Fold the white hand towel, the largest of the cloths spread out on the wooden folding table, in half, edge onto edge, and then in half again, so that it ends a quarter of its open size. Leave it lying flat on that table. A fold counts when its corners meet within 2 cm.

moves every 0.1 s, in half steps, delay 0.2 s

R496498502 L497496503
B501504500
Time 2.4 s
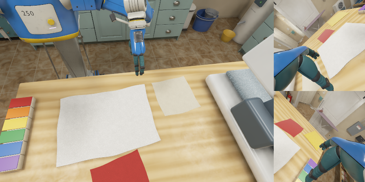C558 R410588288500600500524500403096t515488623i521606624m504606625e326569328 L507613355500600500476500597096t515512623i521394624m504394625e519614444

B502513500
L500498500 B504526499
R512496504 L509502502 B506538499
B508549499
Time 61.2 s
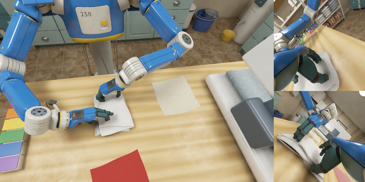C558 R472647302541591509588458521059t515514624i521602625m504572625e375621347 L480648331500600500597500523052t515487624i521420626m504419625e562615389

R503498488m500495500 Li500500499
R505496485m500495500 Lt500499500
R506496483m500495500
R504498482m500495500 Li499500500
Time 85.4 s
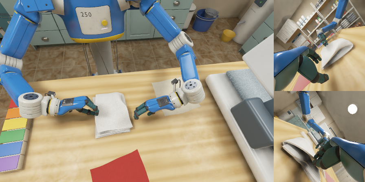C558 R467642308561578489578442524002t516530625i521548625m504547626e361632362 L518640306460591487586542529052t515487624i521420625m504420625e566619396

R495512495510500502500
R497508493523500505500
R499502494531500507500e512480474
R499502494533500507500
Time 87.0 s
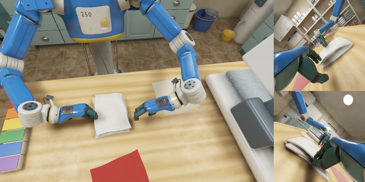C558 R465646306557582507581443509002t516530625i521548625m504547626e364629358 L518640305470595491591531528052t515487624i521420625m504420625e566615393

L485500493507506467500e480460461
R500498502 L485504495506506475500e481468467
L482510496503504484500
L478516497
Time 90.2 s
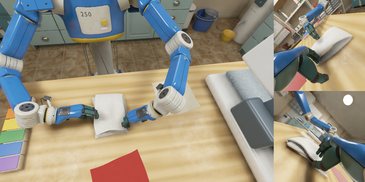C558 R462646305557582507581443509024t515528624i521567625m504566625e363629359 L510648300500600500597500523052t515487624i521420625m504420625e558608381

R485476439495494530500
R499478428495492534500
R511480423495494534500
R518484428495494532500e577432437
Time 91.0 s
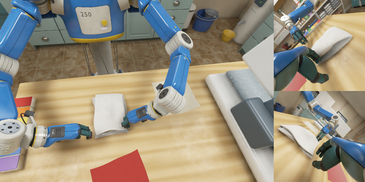C558 R459641281524597505595476518024t515528624i521567625m504566625e383605338 L510648300500600500597500523052t515487624i521420625m504420625e558608381

R504496493
R500496500
hold
hold
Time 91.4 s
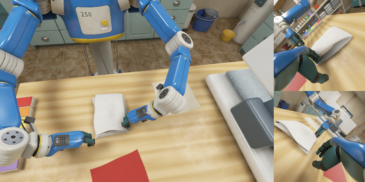C558 R461640277517598504596483520024t515528624i521567625m504566625e388602336 L510648300500600500597500523052t515487624i521420625m504420625e558608381

hold
R508488508499500494500t500505500i500496500m500495500 L502502502
R519480515500500490500 L501506504
R533474526503500484500i500496500m500495500 L501510504
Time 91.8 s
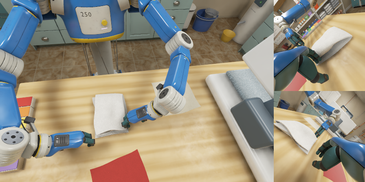C558 R461640277517598504596483520024t515528624i521566625m504566625e388602336 L510648300500600500597500523052t515487624i521420625m504420625e558608381

R542474532504498480500t500504500i500496500m500495500 L499510504
R549478536505498479500i500496500m500495500 L500508502i499499501
R551482536505498477500t500503500i500496500m500495500 L500506502
R553486538505498477500t500503500i500496500m500495500
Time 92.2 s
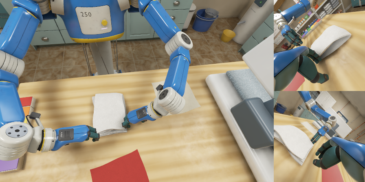C558 R470635282530595506593470520010t516534624i521560625m504558625e387606337 L510651301500600500597500523052t515487624i521419626m504420625e558609381

R553492538503498476500t499504500i500496500m500495500 L500500502
R555496539503498478500i500495500m500495500 L500498502i501500499
R553502538505498479500t500504500i500495500e516534512 Li501501499
R548508533504498480500t500504500i500495500e516530510
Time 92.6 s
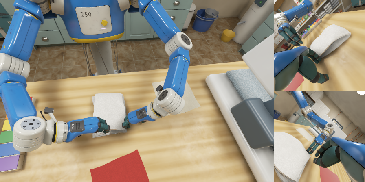C558 R481633290544589510587455520001t515538624i521555625m504552625e388613340 L510651301500600500597500523052t515487624i520419626m504420625e557610381

R537512527504498482500t500504500
R526514520503500486500t500503499i500497499m500498499
R515516514502500490500t501512496i499491497m501496498
R507520508t503521491i498485493m501493496
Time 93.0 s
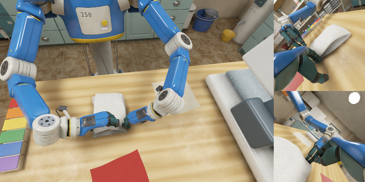C558 R489636295554583513581444519000t515541624i521552626m504550625e391619342 L510651301500600500597500523052t515487624i521420625m504420625e557610381

R503520505t503526488i498482492m501492496
R500522502t504525488i500482491
R500522502m500493496
R500520502
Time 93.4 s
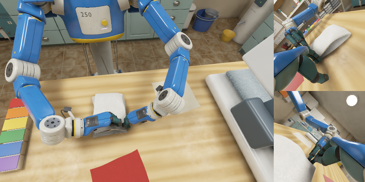C558 R491640296556582513580443519000t514544623i520551625m505548624e392622343 L510651301500600500597500523052t515487624i521420625m504420625e557610381

R500516502
R498516502
R498514502
R497512503m501491496
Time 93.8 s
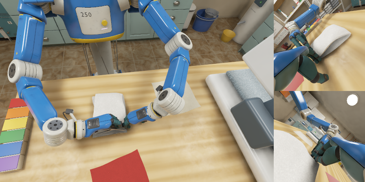C558 R491644296556582513580443519000t514544623i520550625m504548624e393623344 L510651301500600500597500523052t515487624i521420625m504420625e557610381

R497510503
R498508502
hold
R500500502
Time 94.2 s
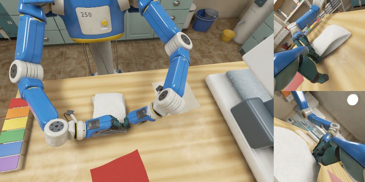C558 R490647296556582513580443519000t514544623i520550625m503546624e393625345 L510651301500600500597500523052t515487624i521420625m504420625e557610381

hold
hold
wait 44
R496486501 L503490503499498506500
R492474500500500502500 L507482506497498512500
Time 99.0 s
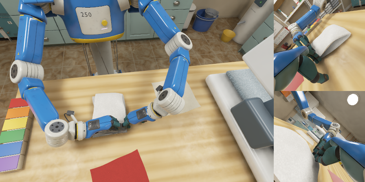C558 R490647296556582513580443519000t514544623i520550625m503546624e393625345 L510651301500600500597500523052t515487624i521420625m504420625e557610381

R481460494499500506500 L514472509493496521500
R468454487498502508500 L520464513492494529500
R448454476498502510500 L527462518490492535500
R431462468497502512500e470458485 L528464521490492535500
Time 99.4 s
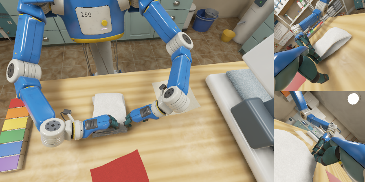C558 R488643295554583513581445519000t514544623i520550625m503546624e392623344 L512648301490599497596511525052t515487624i521420625m504420625e560611384

R422476462497502512500t504518492i499486494m502497498e472458486 L526472522491494531500
R421488460497502512500 L520478521494494527500
R421502458497502514500t504520491i500484493m501496497 L515484518495496521500
R424510456497502514500t505524489i502481492m500494496 L511488515497498516500
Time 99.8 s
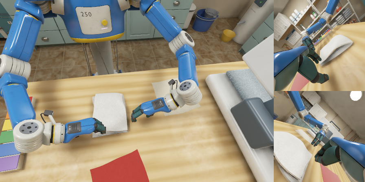C558 R474637288547587511585452519000t514544623i518551625m504547625e385615341 L516641305469594489590533528052t515487624i521420625m504420625e565616393

R433518461497502512500i500481491 L506492510
R446522468498500510500t503520491i497486493m501495497
R462520475498500508500t503514494i497489495m501497498 L500496502500500500500
R475516484499500506500t504517493i498486494m501496498
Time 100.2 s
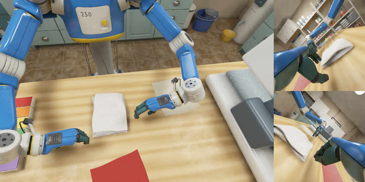C558 R460640279540591508589459518000t514545623i522550625m503547624e383611340 L518640307460591486586542529052t515487624i521420625m504420625e567619397

R487510493t504520491i499483493m501494497 L500498502
Rt504520491m501494497
Rt504516493i501485494m500496498
Rt501506498i497495497m500499499
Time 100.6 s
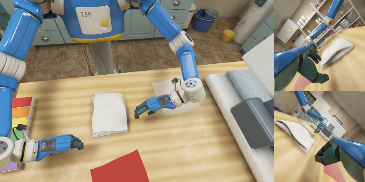C558 R456643275537592508591462519000t514545623i522551626m504548625e385609339 L518640307460591486586542529052t515487624i521420625m504420625e567619397

Rt501506498i496496498
Ri496496498
Rt504522489i497483492m500492496
hold
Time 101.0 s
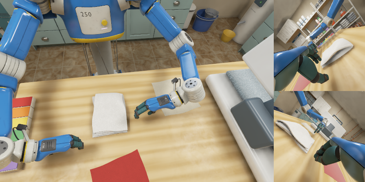C558 R456643275537593508591462519000t514545623i522551626m504549625e385609339 L518640307460591486586542529052t515487624i521420625m504420625e567619397

Rt504520490i498483492m501493496
Rt505517493i499485494m502494497
Rt505517492i499485493
Rt504516493i499486494m501494497
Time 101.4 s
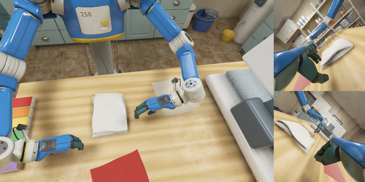C558 R456643275537593508591462519000t513547622i521550625m503549625e385609339 L518640307460591486586542529052t515487624i521420625m504420625e567619397

Rt504513495i499488495m500495498
Rt504515494i497488495m500495497
Rt501502499i496498499m500499499
Rt503508497i497492497m501497498
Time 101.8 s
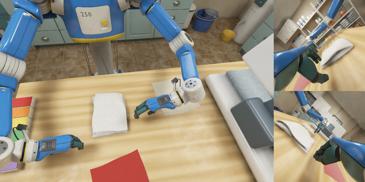C558 R456643275537593508591462519000t514547623i524549625m504549625e385609339 L518640307460591486586542529052t515487624i521420625m504420625e567619397

Rt503510496i498490496m501496498
Rt504515494i499487494m501494497
Rt504513494i499488494m501495497
Rt504514494m501494497
Rt504518492i497486494m500493496
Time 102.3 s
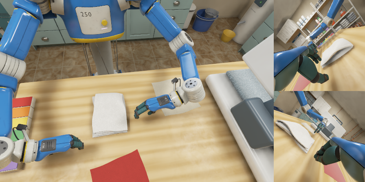C558 R456643275537593508591462519000t514547623i523549625m504550625e385609339 L518640307460591486586542529052t515487624i521420625m504420625e567619397

Rt505521489i497483492m500491495
R501498504500504502500t505519491i499484493m501493496
R507498508501510506500t505506497i501496498m501500498
R512502509502518511500t503489501i499508500m500509500
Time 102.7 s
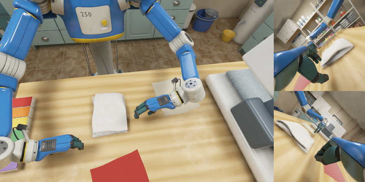C558 R456643275537593507591463518000t513549622i522549625m503550625e385609339 L518640307460591486586542529052t515487624i521420625m504420625e567619397

R518504512503526515500t502483502i499510500m500509500
R520506513502530517500t502483503i500508500m500508501
R521506515502532517500i500507501m500506501e470494508
R521508515502532517500
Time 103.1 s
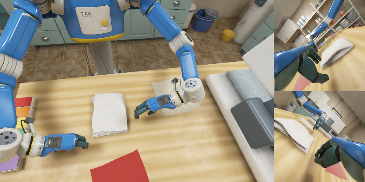C558 R458644276530595504595470505006t515537623i521557625m504558625e381610340 L518640307460591486586542529052t515487624i521420625m504420625e567619397

R521508515502532517500m500502500
R520508513502532517500i500501500
R518510512502532517500
R517514514502532517500
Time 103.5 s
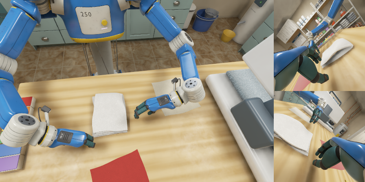C558 R462647279518598500597482484017t516531625i521562626m504563626e375609341 L518640307460591486586542529052t515487624i521420625m504420625e567619397

R515516514502532517500
R512514513503530515500
R508512510503526515500
R506510510502520511500
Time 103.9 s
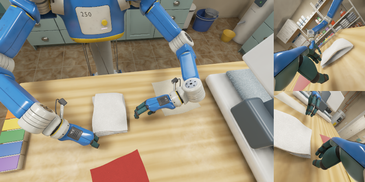C558 R465651281505600499592495460017t516530625i521562626m504563625e375605340 L518640307460591486586542529052t515487624i521420625m504420625e567619397

R504508509
R502506511
R501502513
R503498515
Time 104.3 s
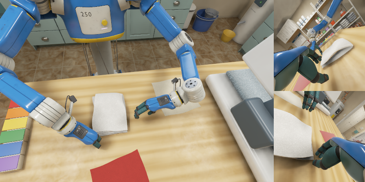C558 R466653283500600500588500452017t516530625i521562626m504563625e376605340 L518640307460591486586542529052t515487624i521420625m504420625e567619397

R504498517
R505498515
R505498515
R503498513t500501500i500501499
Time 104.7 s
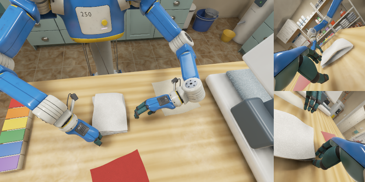C558 R467653285500600500588500452017t515531625i521562626m504563625e375605340 L518640307460591486586542529052t515487624i521420625m504420625e567619397

R504498511
R502498509
R503498507
R500498502i500500501
